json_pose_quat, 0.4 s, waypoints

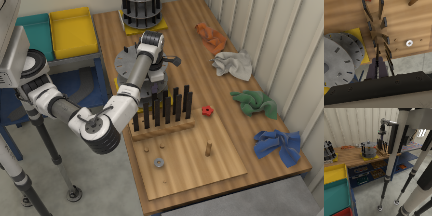R 644 59 1059, 0 0 -100, 22 -98 0, 5. Base. Camera 616 -812 1987, 4 64 -77, 100 -7 0
{"arm": {"position": [0.644, 0.059, 1.059], "rotation": [0.001, -0.994, -0.109, 0.001], "gripper": 0.005}, "base": [0.000, 0.000, 0.000]}

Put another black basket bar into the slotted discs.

{"arm": {"position": [0.653, 0.092, 1.187], "rotation": [0.000, -0.973, -0.233, -0.001], "gripper": 0.000}}
